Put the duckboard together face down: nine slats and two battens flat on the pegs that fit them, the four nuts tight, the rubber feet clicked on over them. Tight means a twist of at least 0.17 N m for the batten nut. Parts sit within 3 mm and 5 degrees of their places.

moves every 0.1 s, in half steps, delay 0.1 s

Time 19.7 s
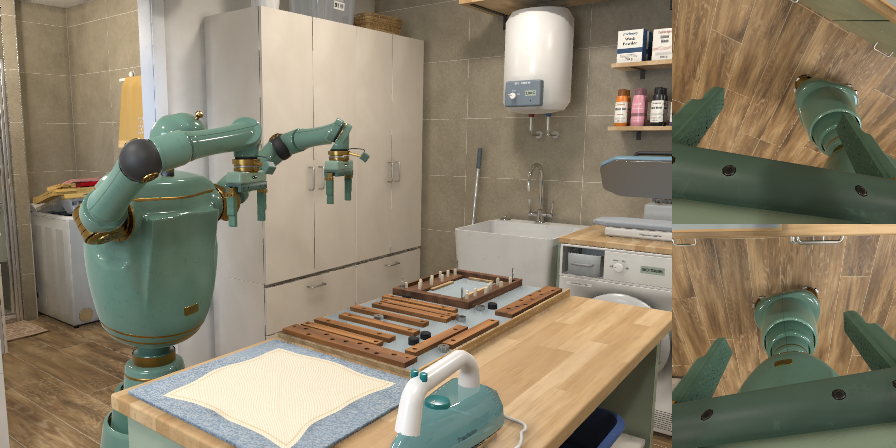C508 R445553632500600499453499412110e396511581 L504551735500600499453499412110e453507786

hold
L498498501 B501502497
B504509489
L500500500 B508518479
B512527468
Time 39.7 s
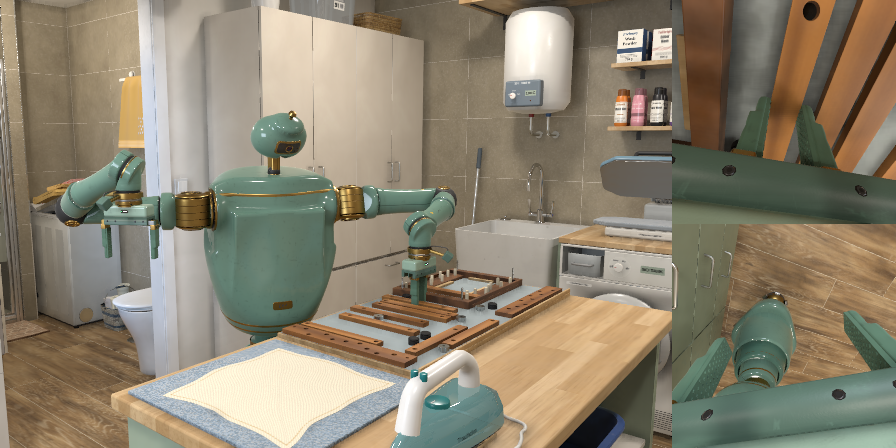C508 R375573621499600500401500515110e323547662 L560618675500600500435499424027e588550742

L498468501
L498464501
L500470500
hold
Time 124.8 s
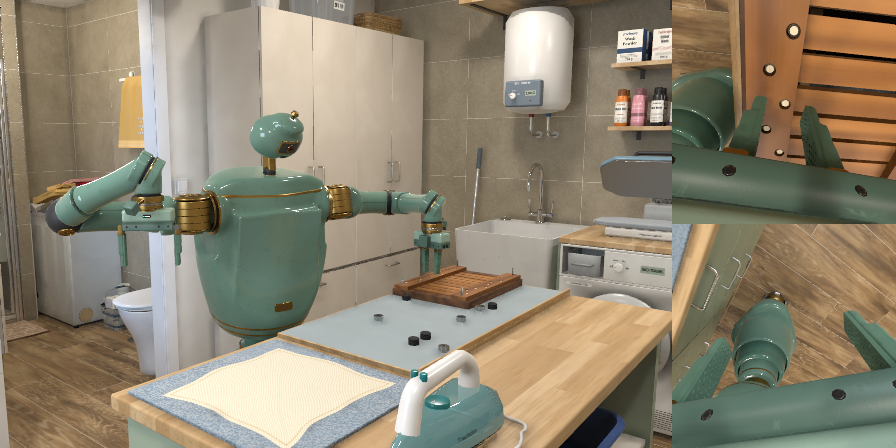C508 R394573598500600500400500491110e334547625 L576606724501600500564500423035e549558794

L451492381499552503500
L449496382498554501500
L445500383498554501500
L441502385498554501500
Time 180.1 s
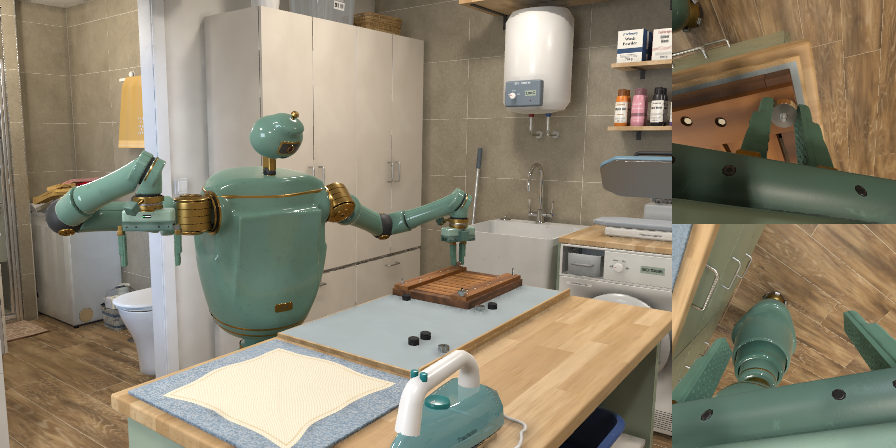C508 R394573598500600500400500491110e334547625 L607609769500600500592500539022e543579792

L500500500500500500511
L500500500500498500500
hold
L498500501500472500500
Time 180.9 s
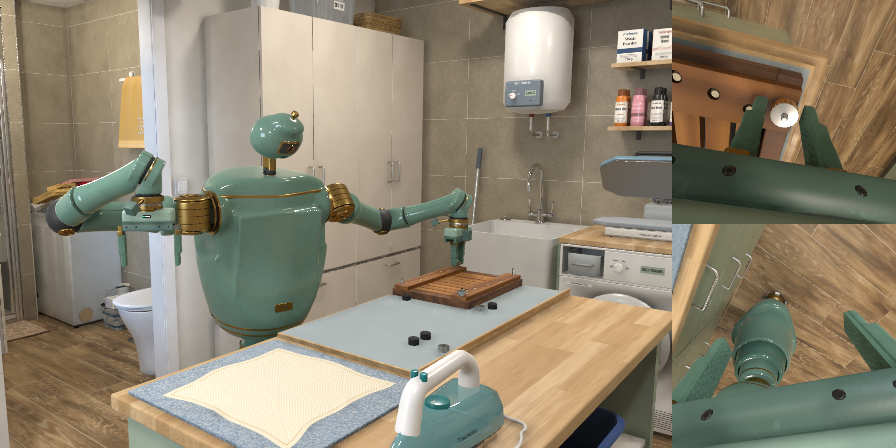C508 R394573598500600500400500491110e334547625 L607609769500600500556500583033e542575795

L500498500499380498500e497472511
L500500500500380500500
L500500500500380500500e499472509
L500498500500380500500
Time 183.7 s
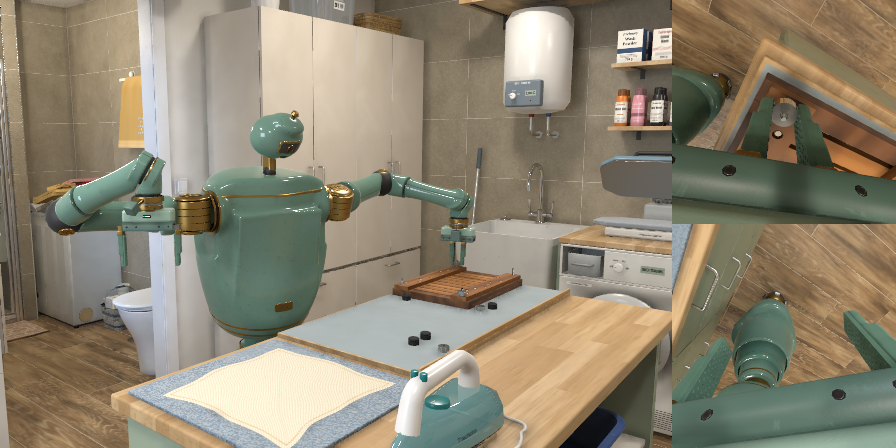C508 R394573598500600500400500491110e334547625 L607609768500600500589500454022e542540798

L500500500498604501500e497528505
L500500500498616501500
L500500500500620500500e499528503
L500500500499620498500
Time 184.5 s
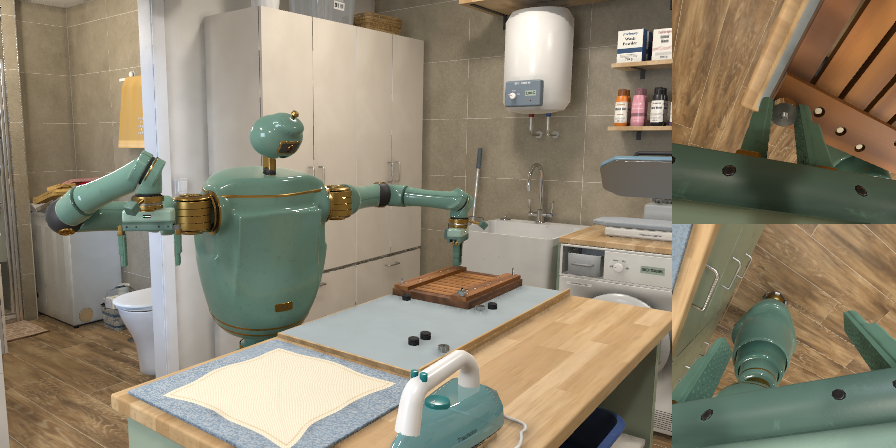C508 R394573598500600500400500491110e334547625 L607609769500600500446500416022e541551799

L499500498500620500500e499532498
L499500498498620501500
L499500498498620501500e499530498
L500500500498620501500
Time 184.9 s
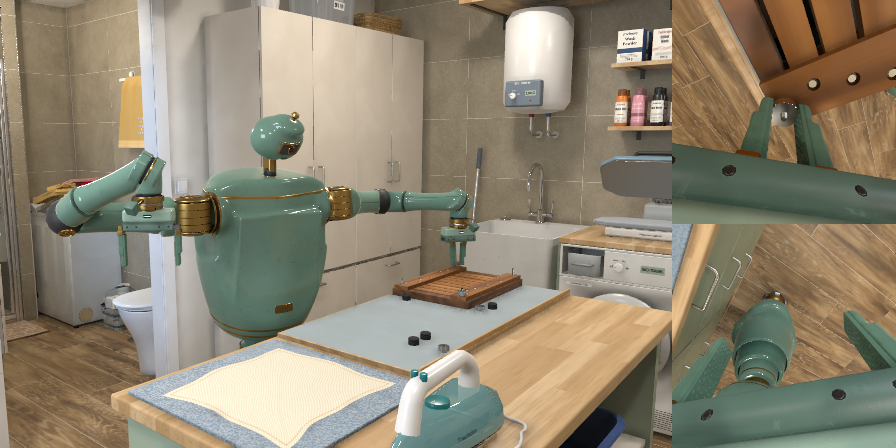C508 R394573598500600499400500491110e334547625 L607609769500600501403500477022e541557799

L500500500498622501500e498530494
L499500498500622500500
L499500498500620500500e500532494
L499500498498620501500
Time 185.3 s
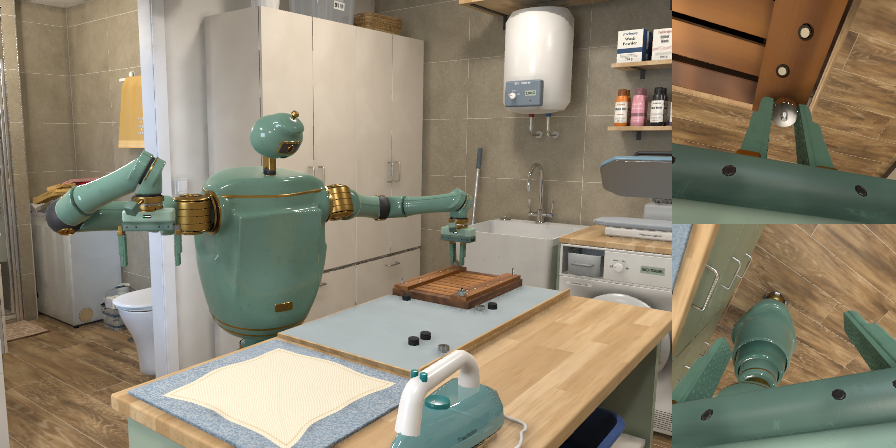C508 R394573598500600500400499491110e334547625 L607609769501600500421500561022e541563799

L499500498498620501500e501532491
L500500500500620500500
L500500500500620500500e503532489
L500500500498620501500e502536487
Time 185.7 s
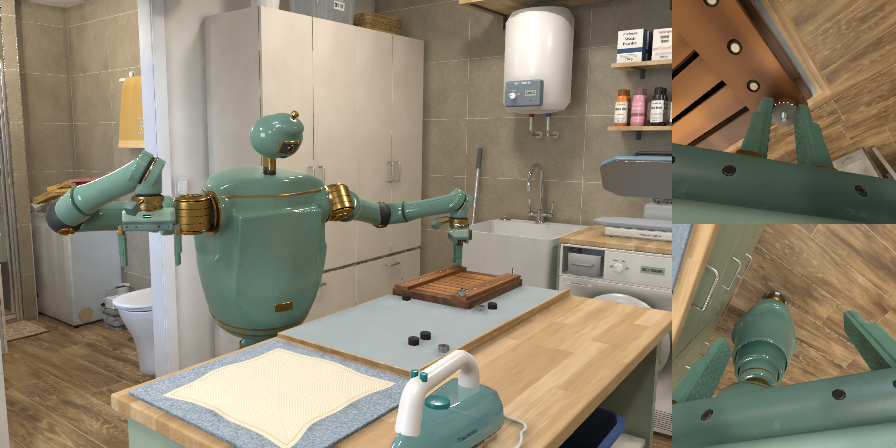C508 R394573598500600500400500491110e334547625 L607609769501600500508500600022e541569797

L500500500498622501500
L500500500498614501500e503534484
L500500500498596501500
L500500500500568500500
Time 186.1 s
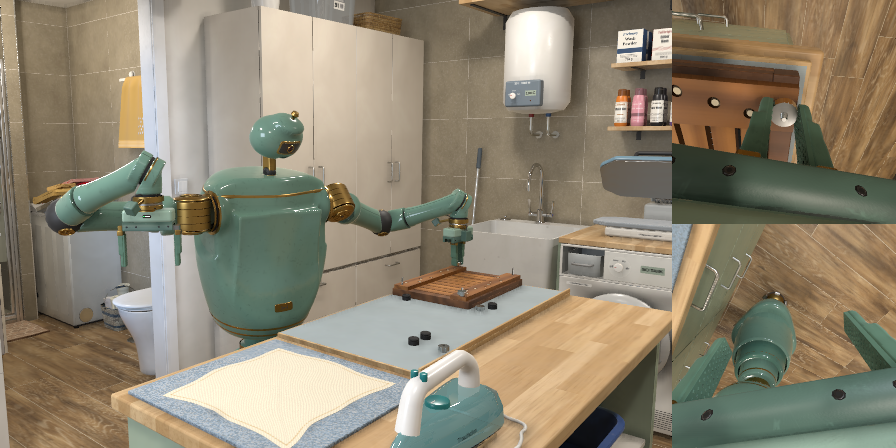C508 R394573598500600500400500491110e334547625 L607609769500600500580500560022e542576794

L500500500500532500500
hold
hold
L500500500500500500515
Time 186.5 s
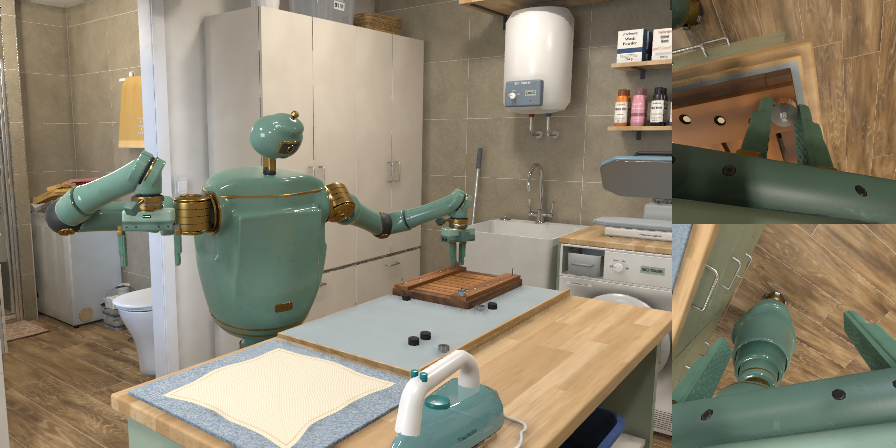C508 R394573598500600500400500491110e334547625 L607609769500600500591500541022e542578793

L500500500500500500511
hold
hold
L500500500500492500500
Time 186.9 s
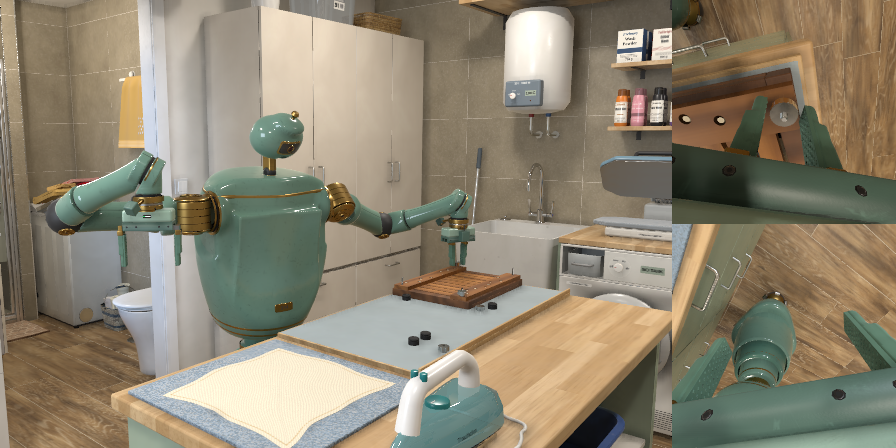C508 R394573598500600500400500491110e334547625 L607609769500600500591500541033e542578793

L500498500500450500500e497492505
L501498502500406500500
L499498503500384500500e495468516
L498498501500380500500
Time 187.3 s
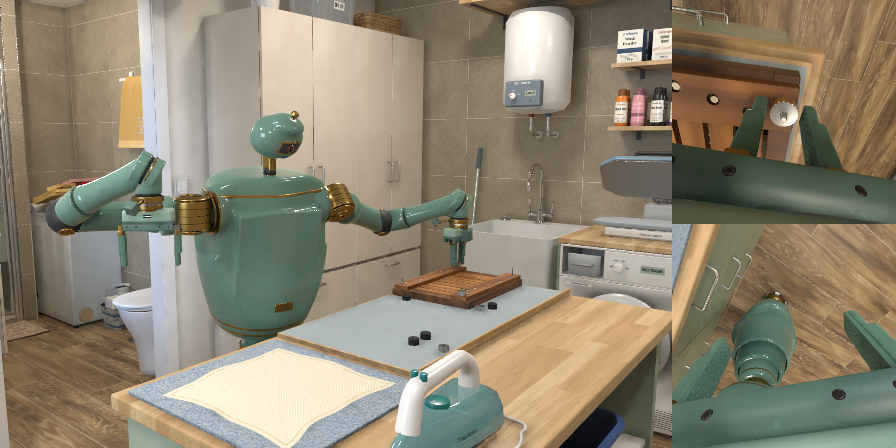C508 R394573598500600500400500491110e334547625 L607609769500600500563500577033e542576794

L499498498499380498500e496474512
L500500500499380498500
L500500500500380500500e499472509
L500498500500380500500
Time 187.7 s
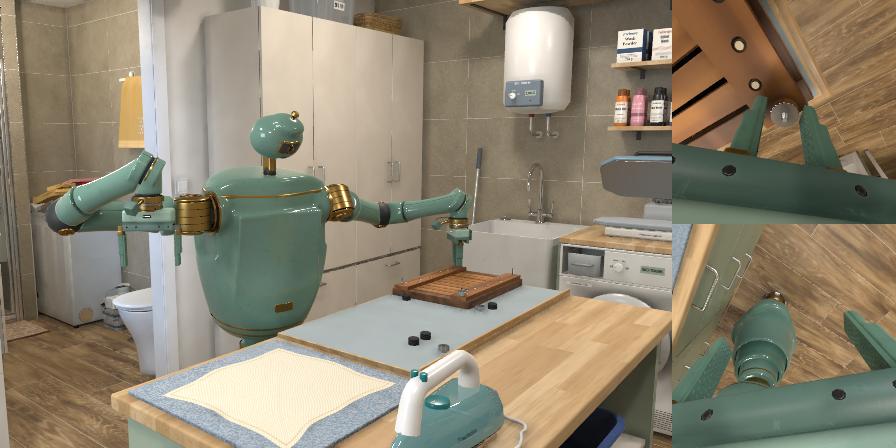C508 R394573598500600500400500491110e334547625 L607609769501600500491500600033e541569797

L500500500500380500500e502472506
L500500500500380500500
L500500500500380500500e499472504
L500498500500380500500
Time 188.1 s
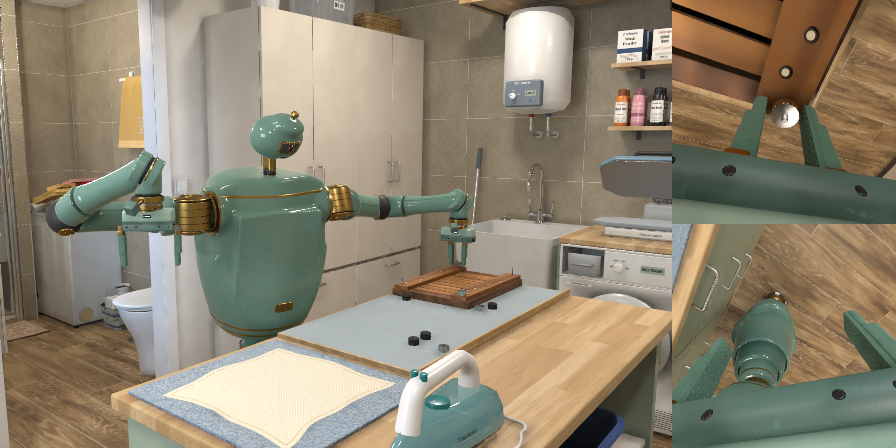C508 R394573598500600500400500491110e334547625 L607609769501600500412500547033e541562799

L498498501500380500500e499472504
Re501504497 L498498501500380500500
L500500500500378500500
L500500500500380500500e504472499
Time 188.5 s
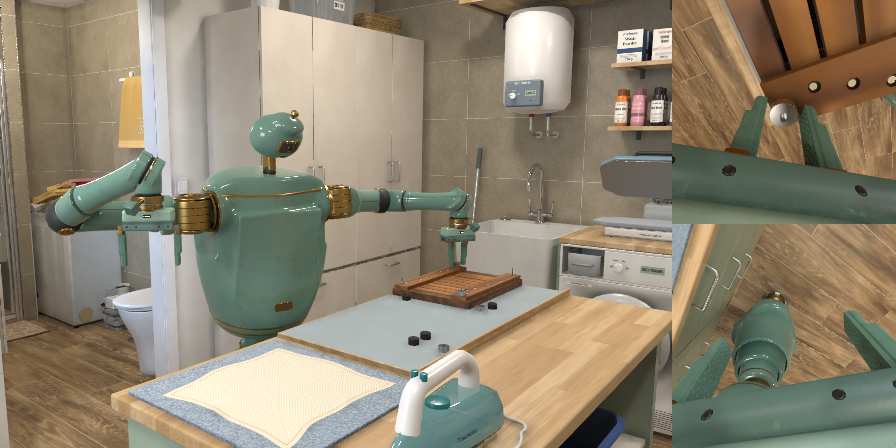C508 R394573598500600500400500491110e334547625 L607609769501600500404501472033e541556799

L500498500500380500500
L499500503498380501500e502476499
L501500502500380500500
L500500500500380500500e500478500
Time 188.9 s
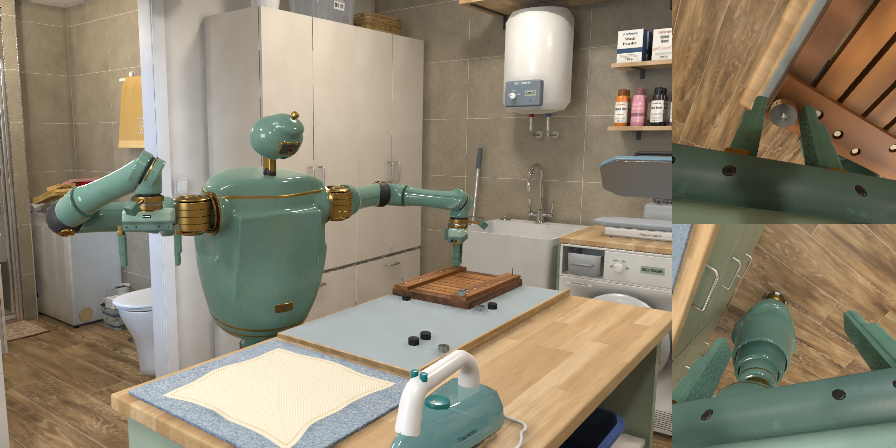C508 R394573598500600500400500491110e334547625 L607609768500600500461500408033e541550799

L499498498500380500500
L498498501500380500500e501474497
L498500501500378500500
L500500500500384500500e499478498
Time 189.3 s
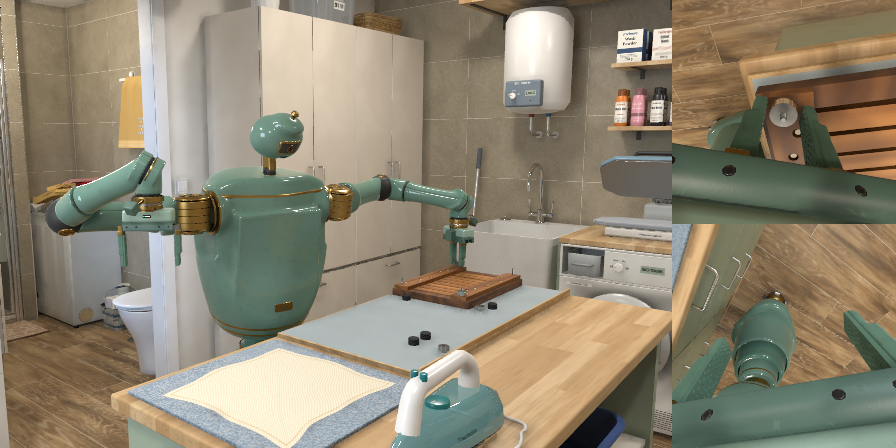C508 R394573598500600500400500491110e334547625 L607610768500600500556500417033e542545799

L500500500500410500500
L500500500500440500467
L501500502500468500500
L500498500
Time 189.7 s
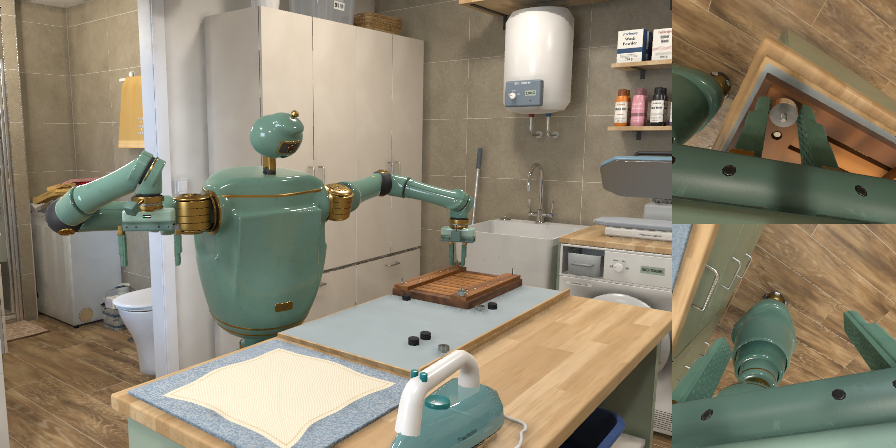C508 R394573598500600500400500491110e334547625 L607610768499600500593500463023e542540798

hold
L500498500499506498500
L500498500499536498500
L500500500500570500500e499518503
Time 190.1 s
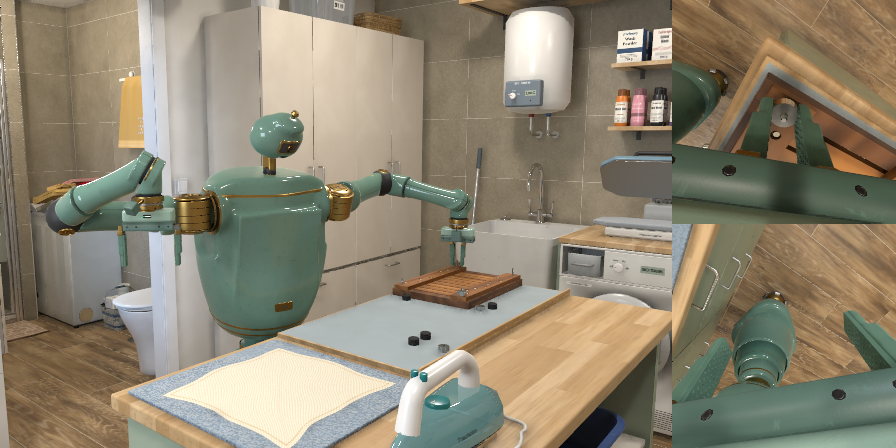C508 R394573598500600500400500491110e334547625 L607610768500600500592500461022e542540798

L500500500500596500500
L500500500500612500500e497530505
L500500500498620501500
L500500500498620501500e501530502
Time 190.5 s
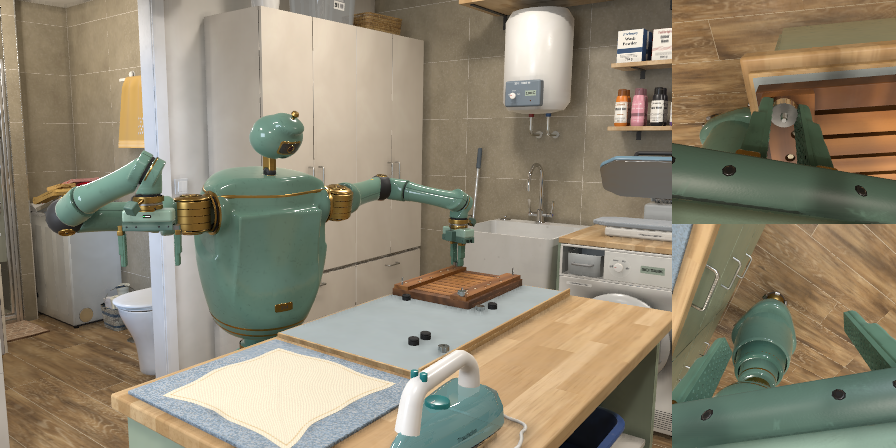C508 R394573598500600500400500491110e334547625 L607610768500600500543500410022e542544799

L500500500500620500500
L500500500500620500500e497530503
L500500500500620500500
L500500500498620501500e498528501
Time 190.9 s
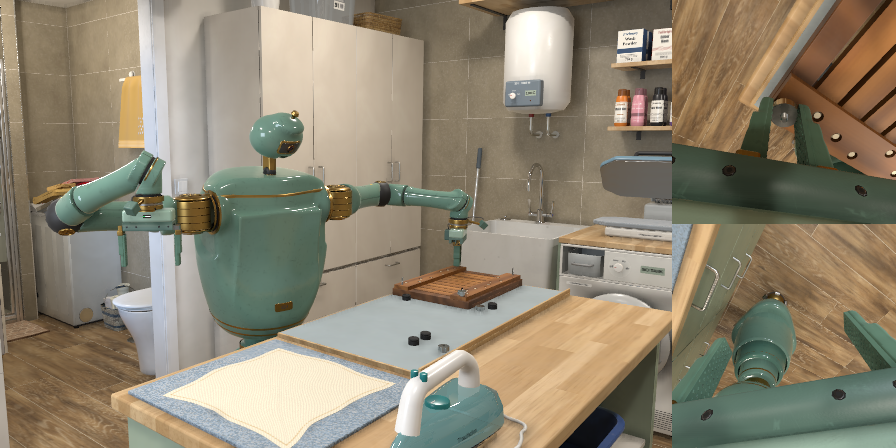C508 R394573598500600500400500491110e334547625 L607610769500600500457500410022e541550799

L500500500498622501500
L500500500500622500500e499532498
L500500500500620500500
L500500500500620500500e497530499
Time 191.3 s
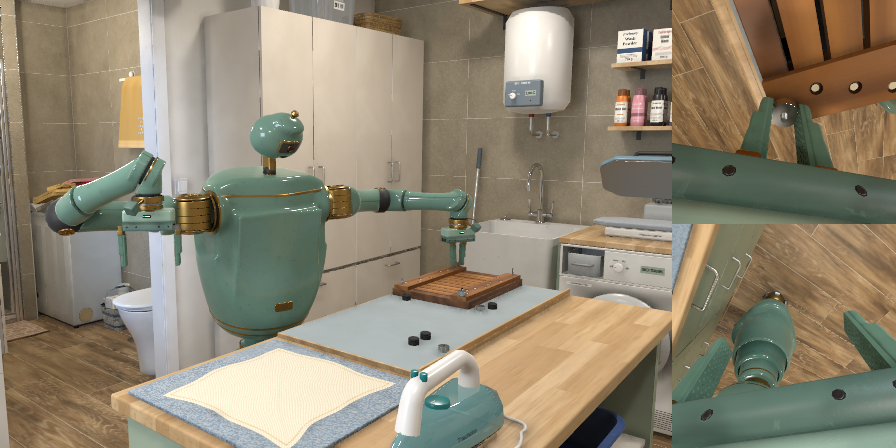C508 R394573598500600500400500491110e334547625 L607610769500600501403500477022e541556799

L500500500500620500500
L500498500498620501500e502532493
L500498500498620501500
L499498498500620500500e500530494
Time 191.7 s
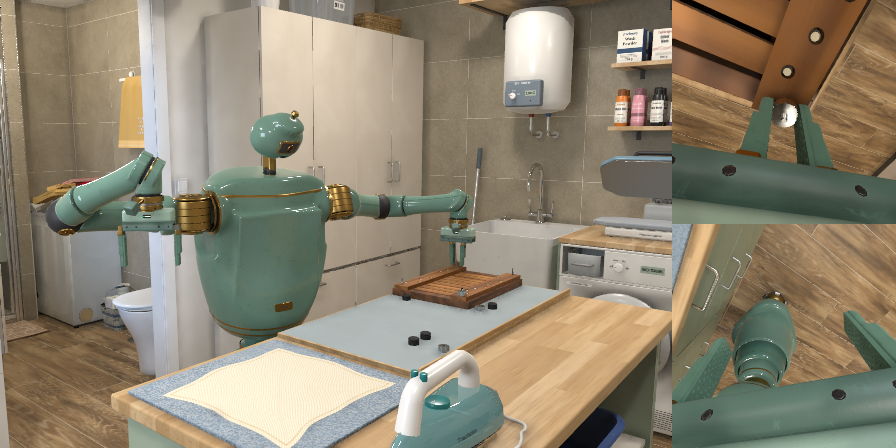C508 R394573598500600500400500491110e334547625 L607610769500600500420500560022e541562799

L500498500499622498500
L500498500499622498500e501532491
L500498500500620500500e501536489
L500498500500620500500
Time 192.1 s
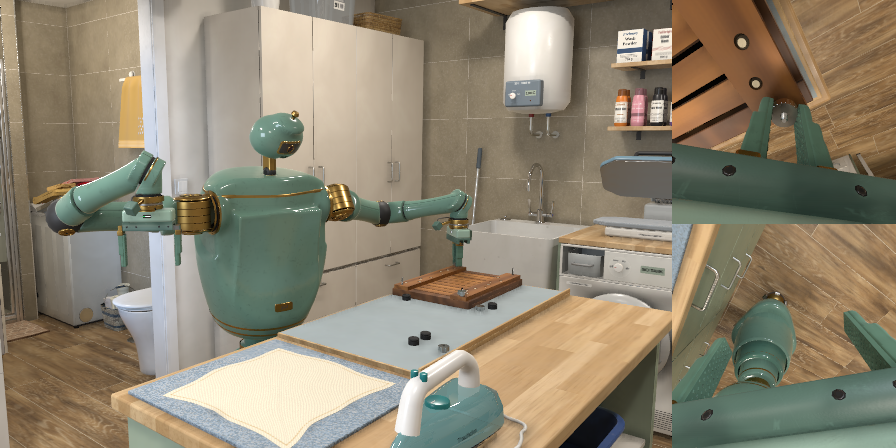C508 R394573598500600500400500491110e334547625 L607610769500600500496500600022e541568797

L500498500498620501500e502534487
L500498500498618501500
L500498500498606501500
L500498500498586501500e504526486
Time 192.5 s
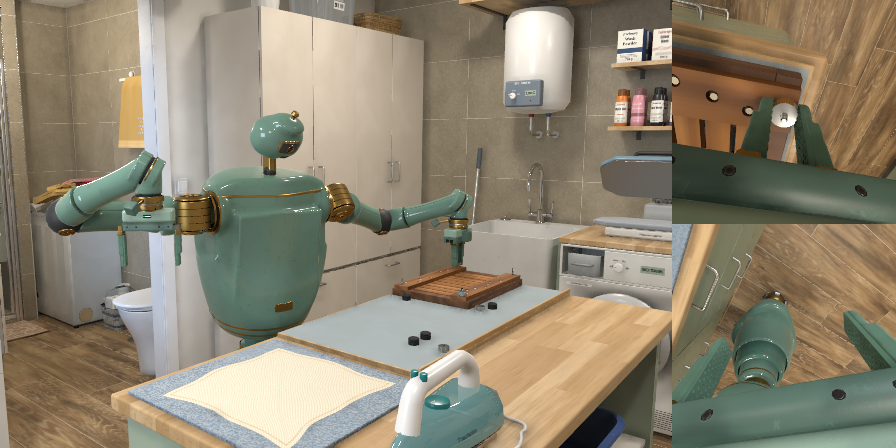C508 R394573598500600500400500491110e334547625 L607610769500600500574500568022e542575794

L500498500498552501500
hold
hold
hold
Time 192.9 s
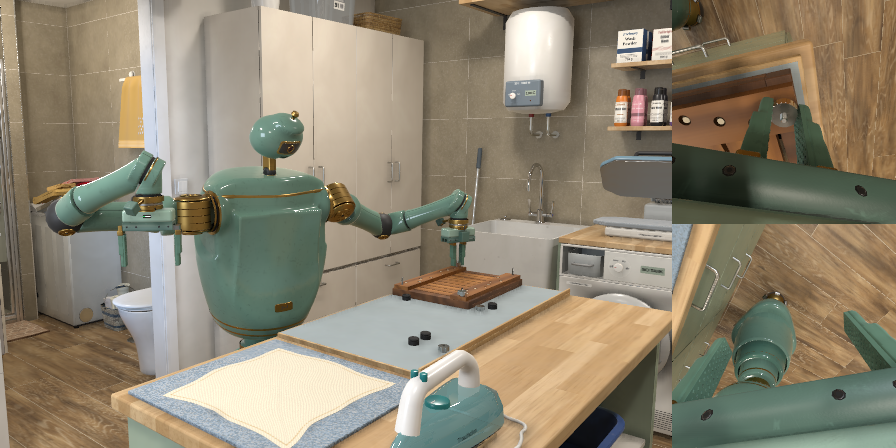C508 R394573598500600500400500491110e334547625 L607610769500600500591500541022e542579793

L500498500500500500514
L500498500500500500511
hold
hold
L500500500500490500500
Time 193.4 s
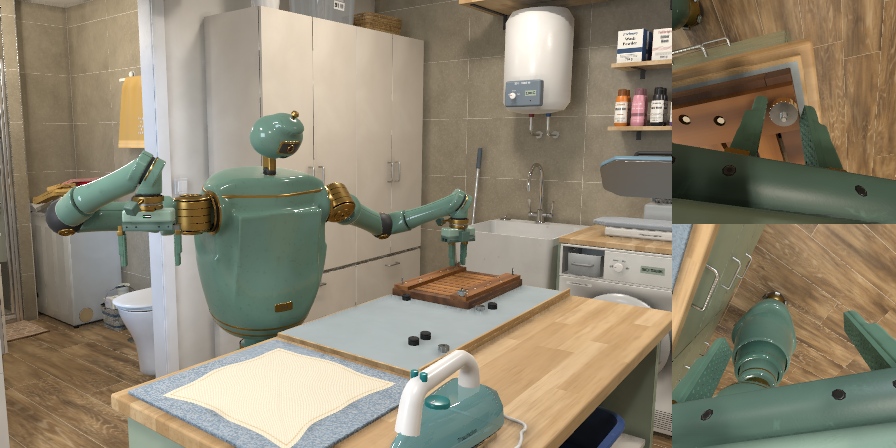C508 R394573598500600500400500491110e334547625 L607609769500600500591500541033e543578793

L500500500500472500500
L500498500500442500500
L499498503500408500500e494474515
L499498503500388500500
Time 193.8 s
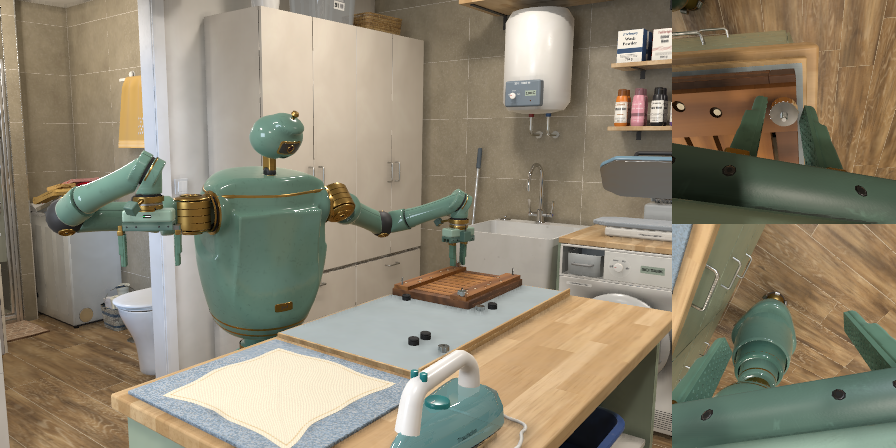C508 R394573598500600500400500491110e334547625 L607609769500600500584500554033e542576794

L500500500500380500500e496474512
L500500500500380500500
L500500500500380500500e496470512
L500498500502380499500e497472509
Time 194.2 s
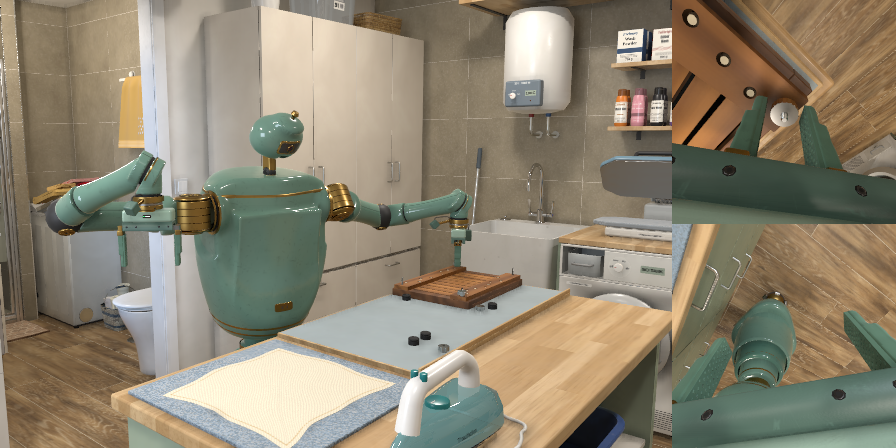C508 R394573598500600500400500491110e334547625 L607609769500600500508500600033e541570797

L499498498500380500500
L500498500500380500500e500472506
L501500502500380500500
L500500500500380500500e499472504
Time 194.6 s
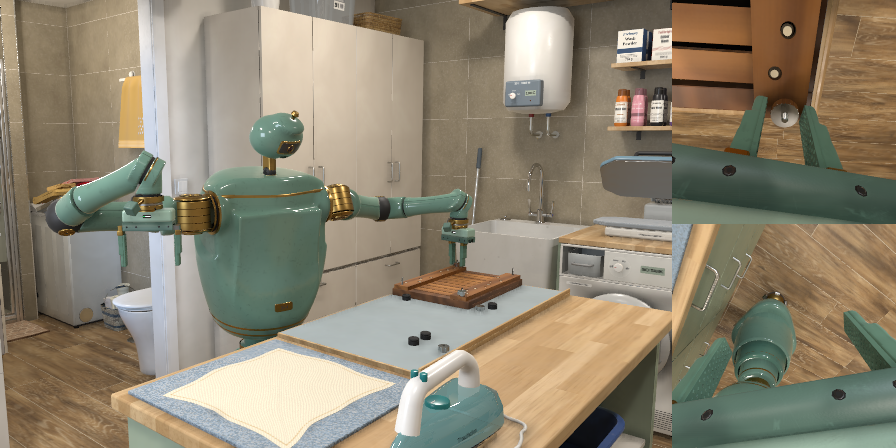C508 R394573598500600500400500491110e334547625 L607609769500600500436500577033e541563798

L498500501500380500500
L498498501500380500500e503476501
L500498500500380500500
L500500500500378500500e501472502
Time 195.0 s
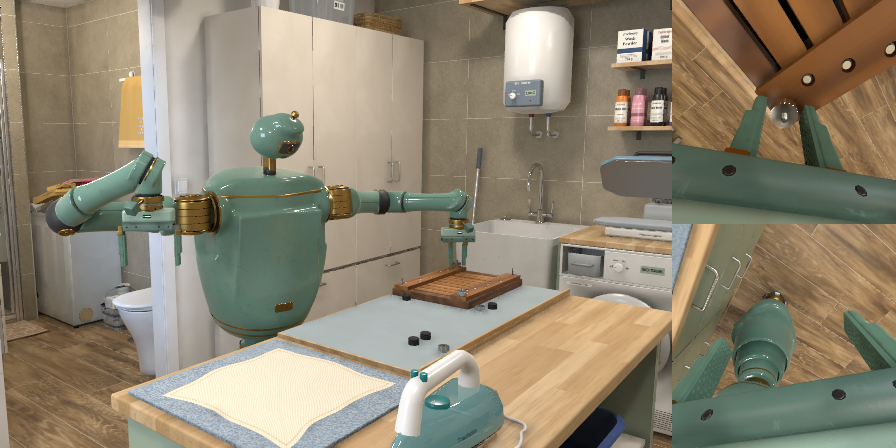C508 R394573598500600500400500491110e334547625 L607610769501600500400501499033e541557799

L500500500500378500500
L500498500500380500500e504474499
L500500500500380500500
L500500500500380500500e500478500
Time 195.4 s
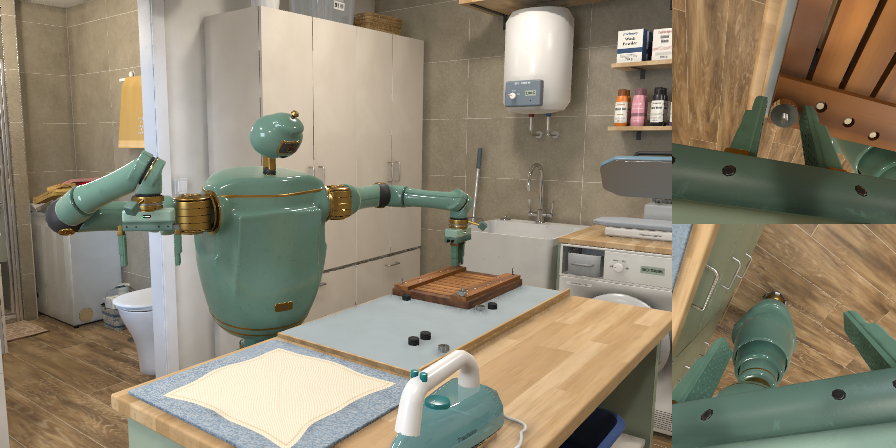C508 R394573598500600500400500491110e334547625 L607610769500600500447500415033e541551799

L498498501500380500500
L498498501498400501500e503480497
L500500500500434500500
L500500500500468500467
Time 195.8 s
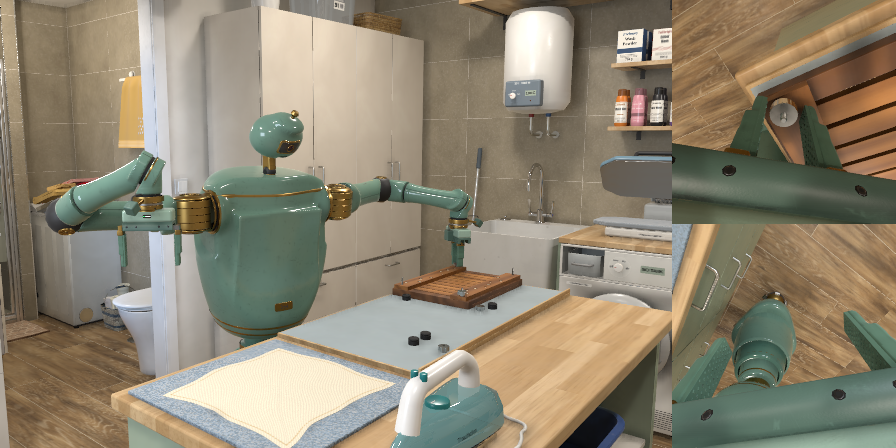C508 R394573598500600500400500491110e334547625 L607610769500600500527500404033e542546799

L500498500500488500500
hold
hold
L500500500500514500500
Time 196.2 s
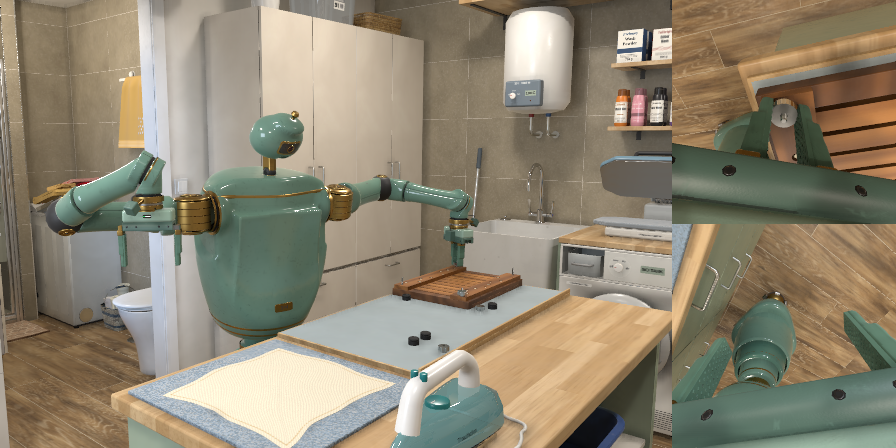C508 R394573598500600500400500491110e334547625 L607610768500600500542500409022e542545799

L500500500498538501500
L500500500498568501500e497520503
L500500500500596500500
L500500500499614498500e497530503
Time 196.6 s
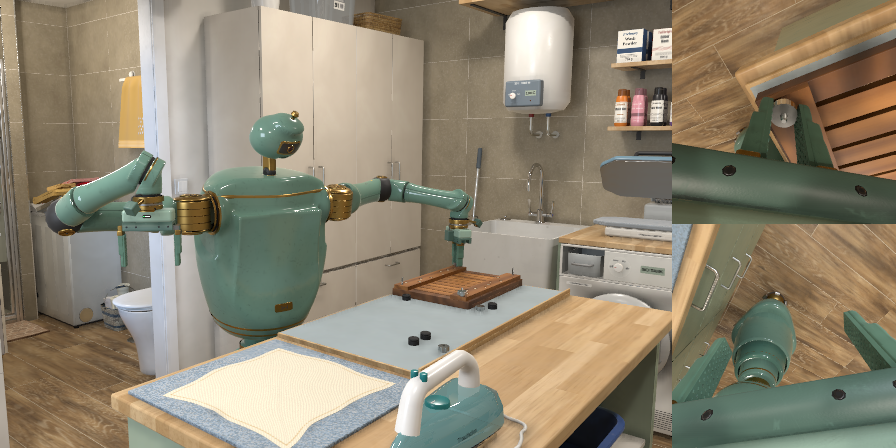C508 R394573598500600500400500491110e334547625 L607610768499600500524500403022e542547799

L500500500498620501500
L500500500498622501500e500530500
L500500500500622500500
L500500500500620500500e496528501
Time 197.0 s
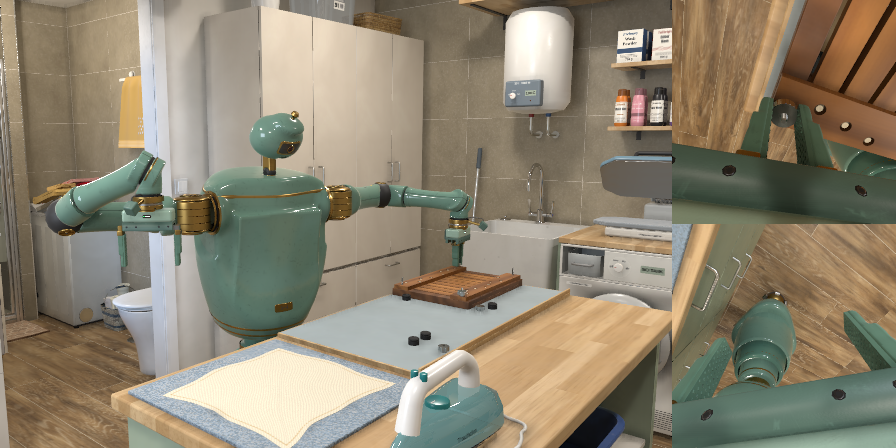C508 R394573598500600500400500491110e334547625 L607610769500600500435500424022e541552799

L500500500498620501500
L500500500498620501500e497530499
L500500500500620500500
L500500500500620500500e498532494
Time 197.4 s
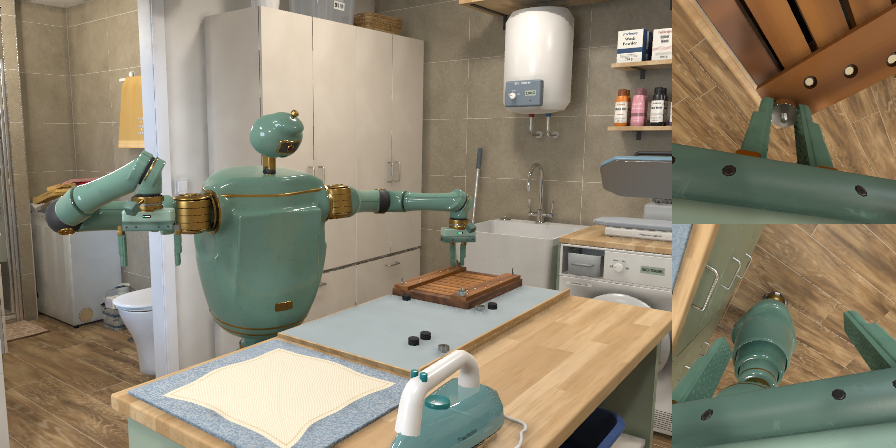C508 R394573598500600500400500491110e334547625 L607610769500600500400500502022e541558799

L500500500500620500500
L500500500500620500500e500532494
L500500500500620500500
L500500500500622500500e503532491
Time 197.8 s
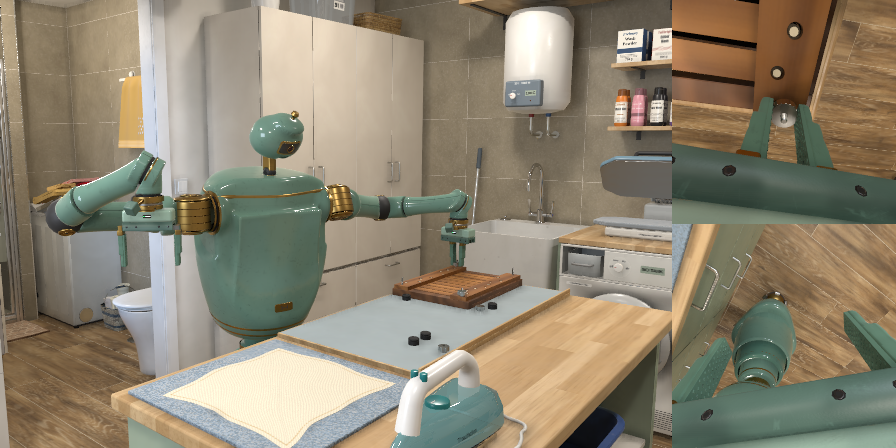C508 R394573598500600500400500491110e334547625 L607610769501600500438500578022e541564798

L500500500498622501500
L500500500498620501500e504532488
L500500500498620501500e504536486
L500500500500608500500
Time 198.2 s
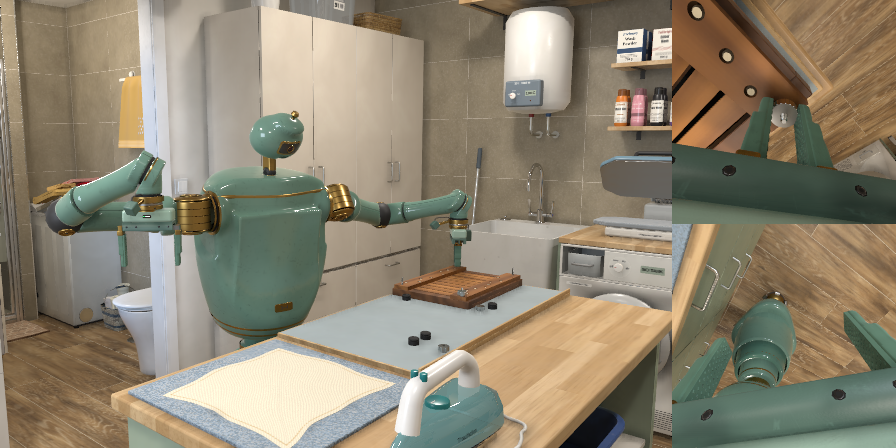C508 R394573598500600500400500491110e334547625 L607610769501600500511500599022e541571796

L502500499498586501500
L500500500498556501500e501518491
L500500500499528498500
hold
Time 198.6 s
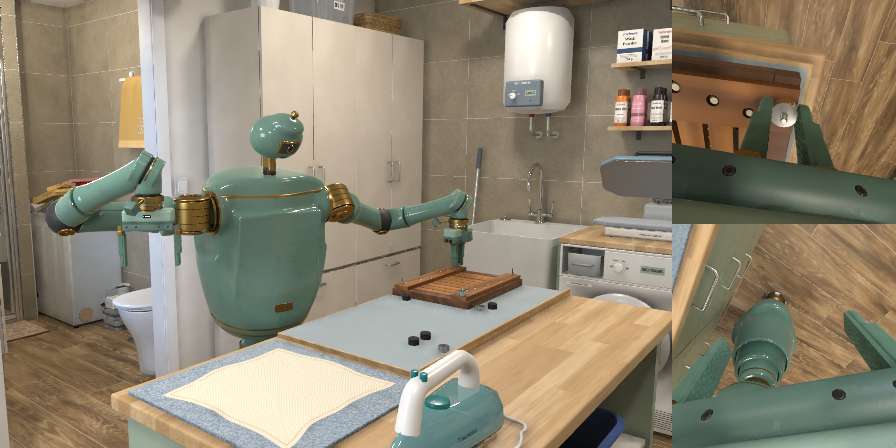C508 R394573598500600500400500491110e334547625 L607610769500600500573500568023e542575794

L500500500500504500500
hold
hold
L500500500500502500515
L500500500500502500512
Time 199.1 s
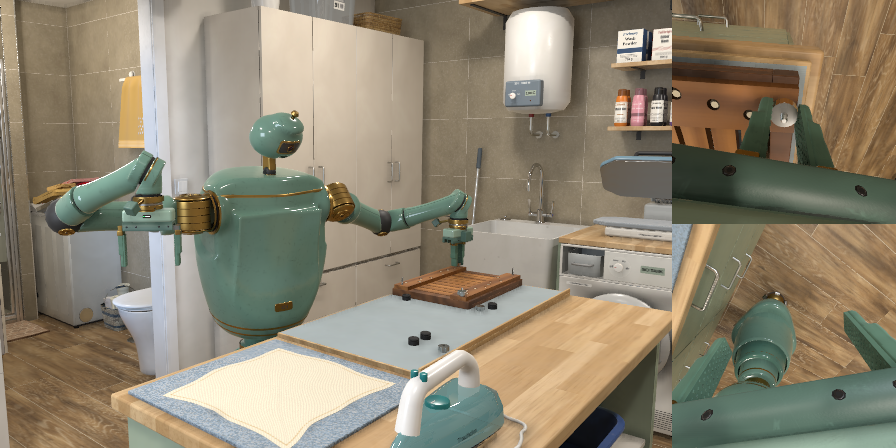C508 R394573598500600500400500491110e334547625 L607610769501600500576500565023e542576794

hold
hold
L499488498
L499466496500496500500
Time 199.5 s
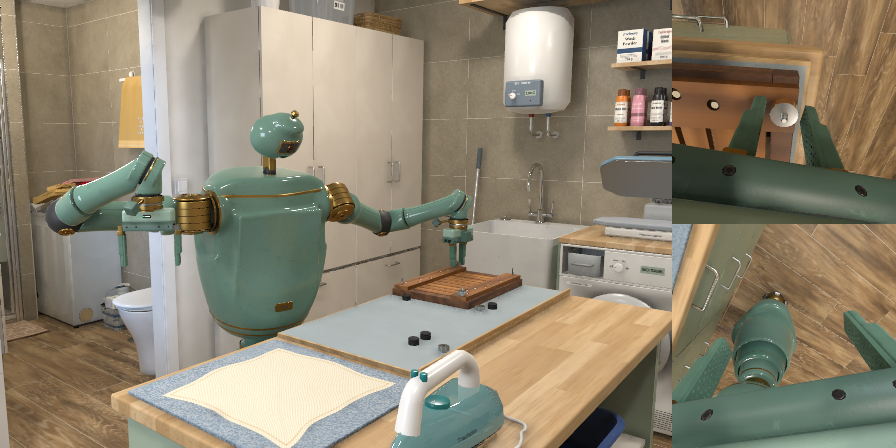C508 R394573598500600500400500491110e334547625 L607610769501600500576500565035e542576794

L498454473500474500500
L496452436500440500500e527442500
L494460410500416500500e535442491
L494472399500406500500e542446480
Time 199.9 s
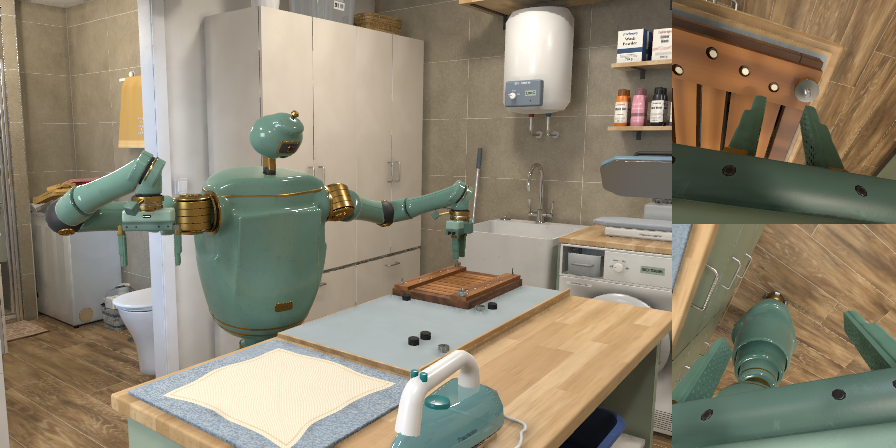C508 R394573598500600500400500491110e334547625 L607602762501600500561500579035e545568795

L494482399498404501500e546450472
L492488397498404501500e546458466
L492490397498402501500e548466461
L494492397500402500500e550472452
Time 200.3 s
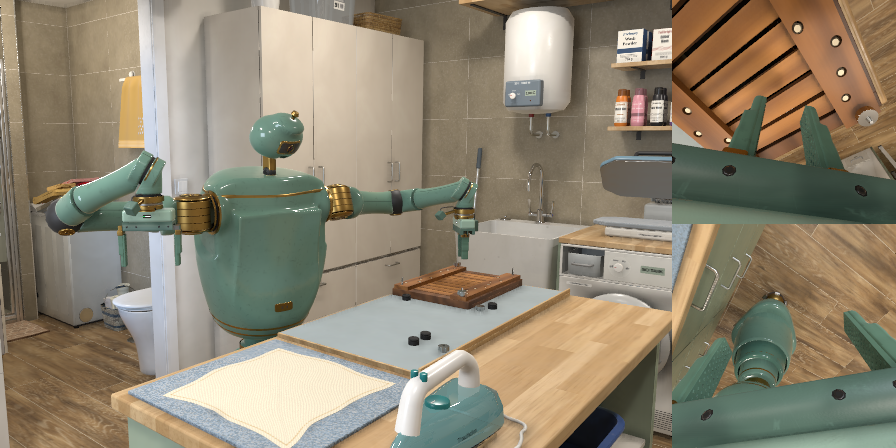C508 R394573598500600500400499491110e334547625 L605597738501600500487500599035e554557790

L494496397500402500500
L494498397498402501500
L492502399498402501500
L492502399500404500500
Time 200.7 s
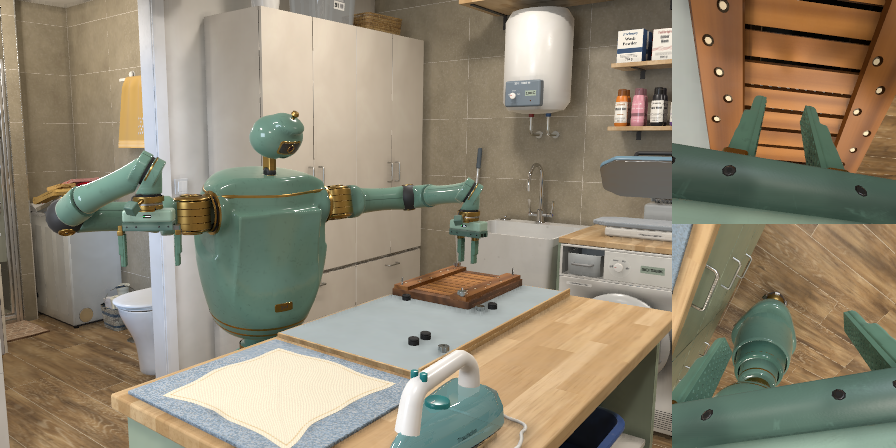C508 R394573598500600500400499491110e334547625 L604597716500600500425500566035e564551779

L492506399500404500500
L494508397499402498500
L494512399499402498500e533482420
L492514399498404501500e526482418
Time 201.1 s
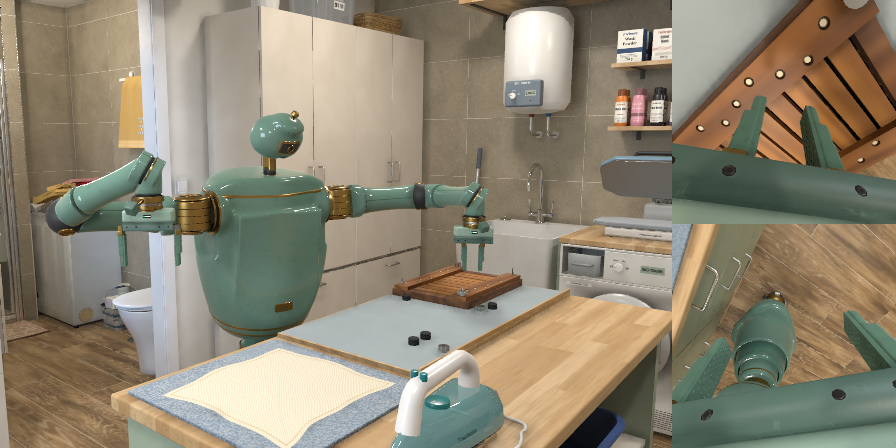C508 R394573598500600500400499491110e334547625 L603599694500600501400500501035e573549763

L494518399497404499500
L494528399499402498500
L495536407500410500500
L495542422498424501500
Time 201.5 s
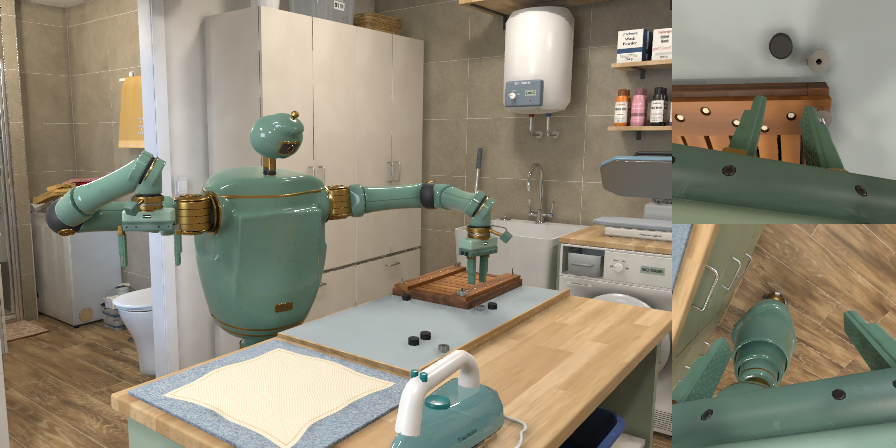C508 R394573598500600500400499491110e334547625 L601603675499600501418500443035e579546743

L497542446497446499500
L500538473499470498500
L499526492499488498500
L502510499
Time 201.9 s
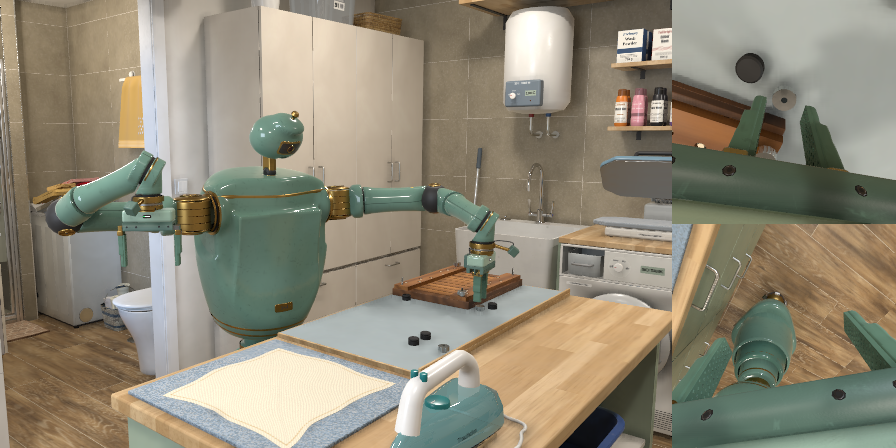C508 R394573598500600500400500491110e334547625 L601613662499600501449500414035e579547731

hold
hold
hold
hold
L500510500
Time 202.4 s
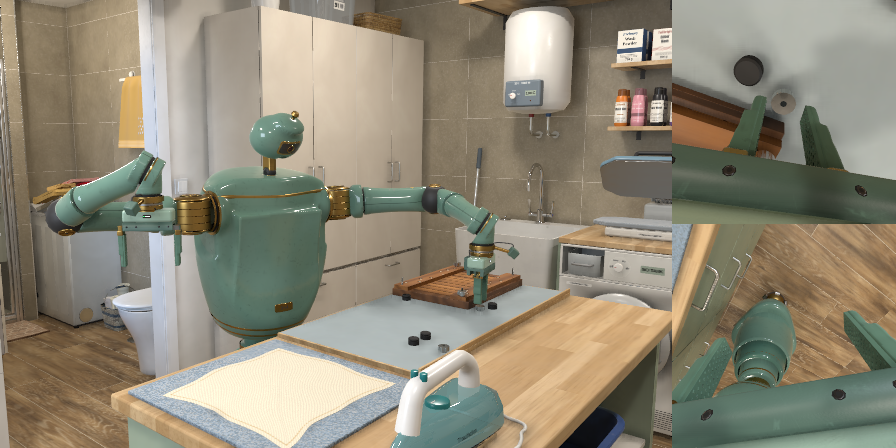C508 R394573598500600500400500491110e334547625 L601613662499600500449500414035e579548731

L500520500
L501524502
L500522500
L498514501498500501500
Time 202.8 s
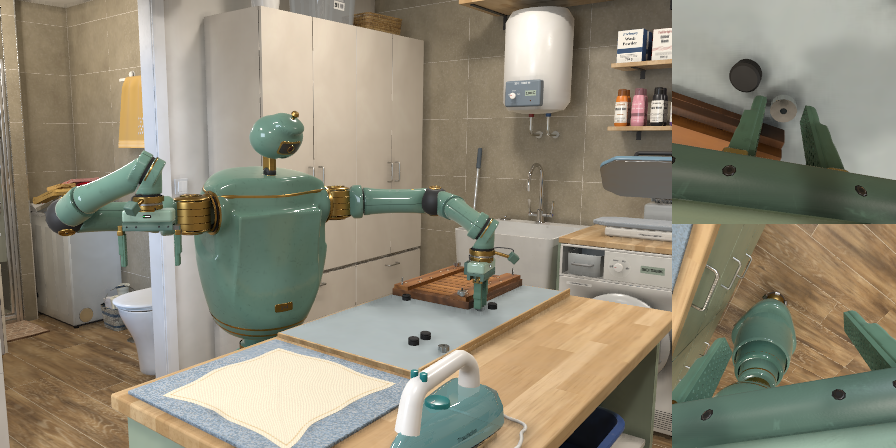C508 R394573598500600500400500491110e334547625 L601617662499600500449500414035e579549730

L498506501
hold
hold
L500498500500500500465
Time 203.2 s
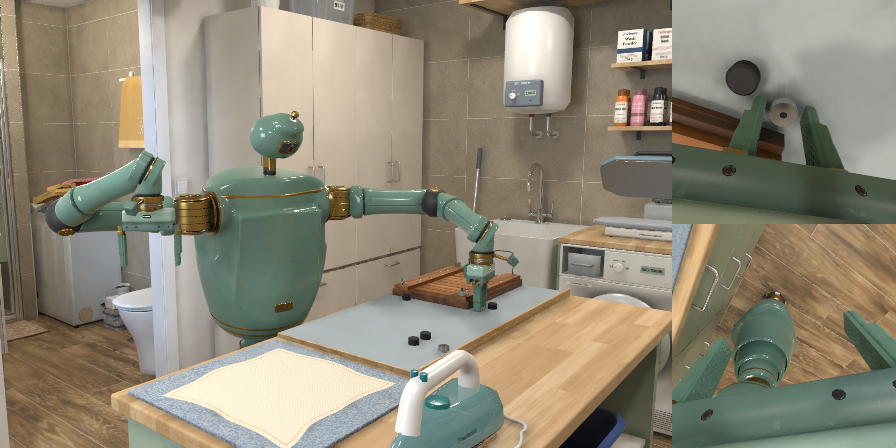C508 R394573598500600500400500491110e334547625 L601619662499600499449499414035e579550731

hold
hold
hold
L501496502
L501486502
